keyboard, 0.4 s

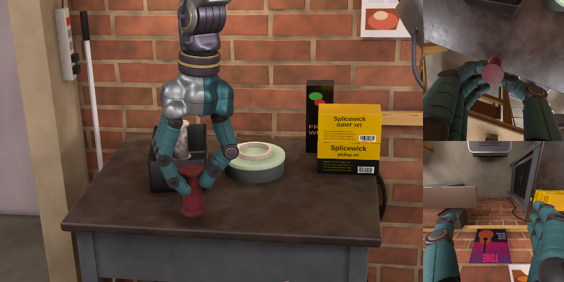R 622 457 1568, 0 100 0, -98 0 17, 202, tips 0 -119 232, 37 116 235, 0 116 235, -37 116 235. L -67 637 1357, -10 99 -1, 98 10 17, 26, tips 0 28 232, 37 -26 235, 0 -26 235, -37 -22 233. Camera 1690, -2 38 93, 100 4 0

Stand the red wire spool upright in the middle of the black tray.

R> s1 L> a3 r76 w27 e1 x15 thumb 0 -2 0 index 0 1 0 middle 0 1 0
